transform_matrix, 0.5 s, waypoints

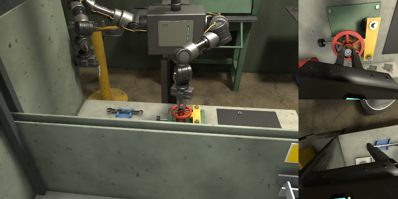R 362 -520 204, 0 0 -100, 0 100 0, 110. L 594 33 149, 0 0 -100, 36 93 0, 20. Camera 1691 -21 1019, -80 -8 -60, -7 100 -4
right matrix: -1.000 0.000 0.000 0.362 0.000 1.000 0.001 -0.520 0.000 0.001 -1.000 0.204; gripper: 0.110
left matrix: -0.934 0.358 0.002 0.594 0.358 0.934 0.001 0.033 -0.001 0.002 -1.000 0.149; gripper: 0.020

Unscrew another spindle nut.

right matrix: -1.000 0.000 0.000 0.362 0.000 1.000 0.000 -0.520 0.000 0.000 -1.000 0.204
left matrix: -0.953 0.303 0.001 0.594 0.303 0.953 0.002 0.034 -0.001 0.002 -1.000 0.148; gripper: 0.031
